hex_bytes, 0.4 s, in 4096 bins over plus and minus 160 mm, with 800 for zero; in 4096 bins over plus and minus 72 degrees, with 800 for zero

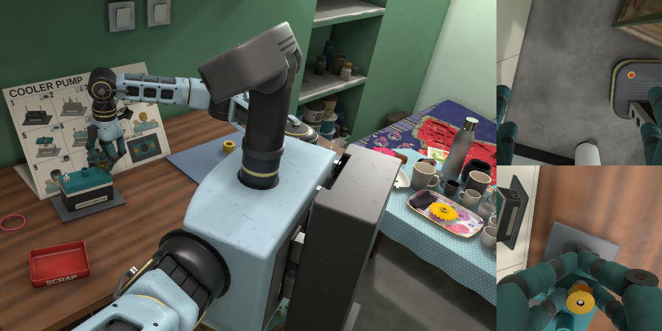R -299 699 1030, 0 100 0, 85 0 -53, 0, tips 18 -6 130, 19 4 130, -19 19 130, -19 -17 131. L -400 590 312, 0 100 0, 44 0 90, 112, tips 19 66 131, 19 -66 131, -19 -66 131, -19 66 131. Base. Camera 811, 6 55 84, 99 -11 0

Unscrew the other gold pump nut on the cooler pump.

7F17AE7FE7FD80D5C7FFF800800800800800800800800800800800800800800800800800800000800800800800800800800800800800800800800800800
